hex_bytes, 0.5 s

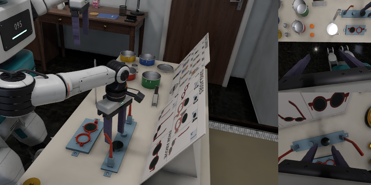R -43 594 653, 0 100 0, -57 0 -82, 60. L -227 366 1026, 0 100 0, -7 0 -100, 128. Camera 659, 4 53 85, 100 -8 0

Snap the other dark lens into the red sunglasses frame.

8A881692280980BA4C87C800800800800800800000
